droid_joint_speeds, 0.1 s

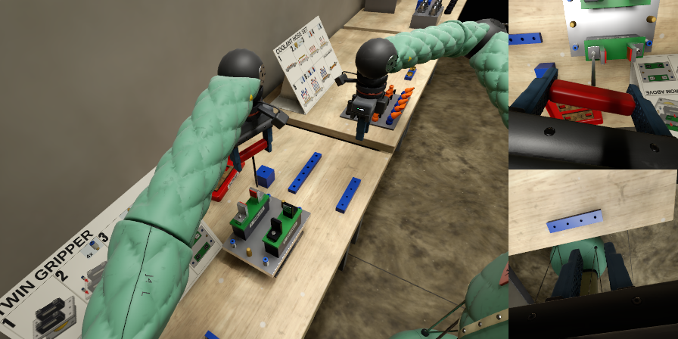R joints 112 65 -87 132 -67 100 -109, 523 -271 219, -1 1 -100, -1 -100 -1, 28. L joints 111 29 -88 102 -70 98 -122, 701 4 281, 1 0 -100, 30 96 0, 83. Torso joints 480. Base. Camera 376 408 738, 45 -56 -70, -83 -54 -11

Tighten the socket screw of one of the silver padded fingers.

[-0.01, 0.00, -0.01, 0.00, -0.01, -0.01, 0.00, 0.75, 0.17, -0.01, -0.22, -0.01, 0.12, -0.15, 2.03, 0.45, 0.006, 0.000, 0.000, 0.00]
